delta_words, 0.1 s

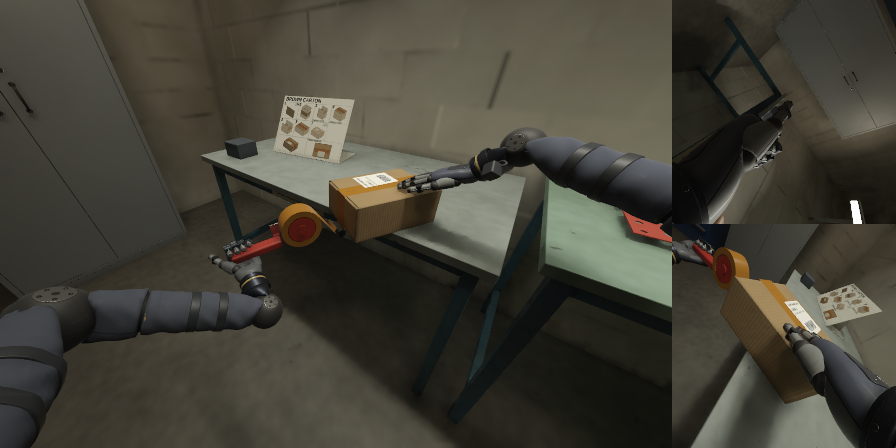R 253 300 523, -10 99 10, -74 -14 66, 30, tips 55 104 75, 27 145 96, 5 153 102, -18 145 97, -40 123 85. L -283 346 466, -38 -80 47, 40 -60 -70, 0, tips 65 -95 80, 22 -42 66, 5 -40 66, -11 -38 66, -28 -42 70. Base. Head -3 34. Camera 1156, 0 56 83, 100 0 0

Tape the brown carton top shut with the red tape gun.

R right 1 down 16 near 3 tipnear 4 ccw 1 tipright 3 close 15t500500500i500501500m504476520r500499501l500500500 L down 27 away 1 tipaway 3 ccw 1 tipright 6t499499500i500499496m500500496r500499497l500500499 B500500500
